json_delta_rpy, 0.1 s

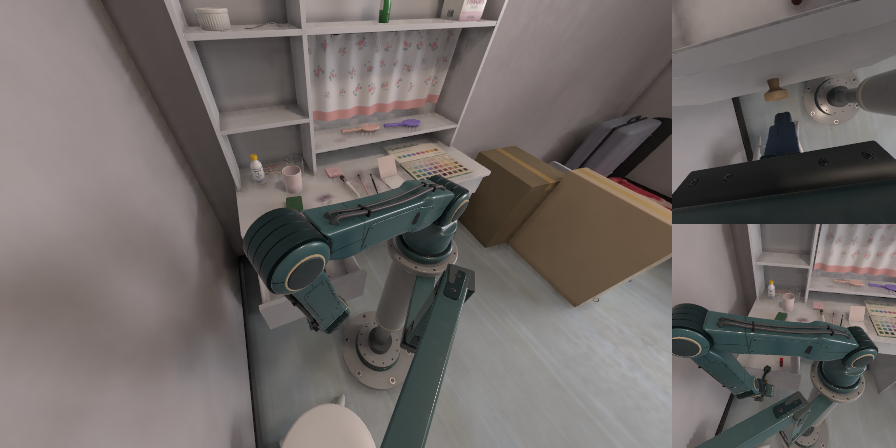R 200 185 71, 24 -24 -94, -70 -71 0, 0. Camera 53 426 774, 28 -64 -72, -91 -41 0

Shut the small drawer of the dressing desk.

{}
